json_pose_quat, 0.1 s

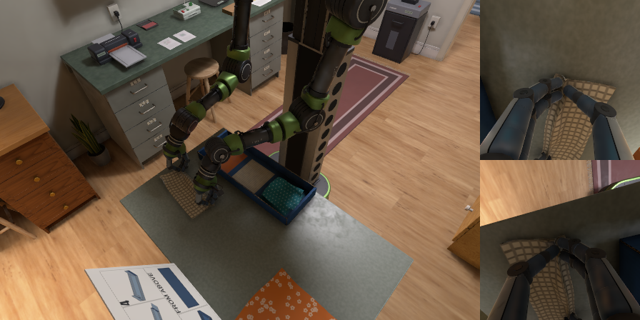R 573 -94 19, 3 -1 -100, -99 10 -3, 0, tips 0 -10 146, 12 4 148, -12 5 148. L 581 118 19, 5 0 -100, 100 6 5, 1, tips 0 14 146, 12 -5 148, -12 -3 148. Base. Camera 828 678 950, -38 -52 -77, -75 65 -7
{"right": {"position": [0.573, -0.094, 0.019], "rotation": [0.009, -0.671, 0.741, -0.011], "gripper": 0.000, "thumb": [0.000, -0.010, 0.146], "index": [0.012, 0.004, 0.148], "middle": [-0.012, 0.005, 0.148]}, "left": {"position": [0.581, 0.118, 0.019], "rotation": [0.017, 0.686, 0.728, 0.016], "gripper": 0.001, "thumb": [0.000, 0.014, 0.146], "index": [0.012, -0.005, 0.148], "middle": [-0.012, -0.003, 0.148]}, "base": [0.000, 0.000, 0.000]}

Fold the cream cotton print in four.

{"right": {"position": [0.573, -0.095, 0.015], "rotation": [0.007, -0.671, 0.742, -0.009], "gripper": 0.001, "thumb": [0.000, 0.001, 0.143], "index": [0.012, -0.003, 0.144], "middle": [-0.012, -0.001, 0.144]}, "left": {"position": [0.581, 0.118, 0.014], "rotation": [0.014, 0.686, 0.727, 0.014], "gripper": 0.000, "thumb": [0.000, 0.006, 0.144], "index": [0.012, 0.000, 0.145], "middle": [-0.012, 0.001, 0.145]}}
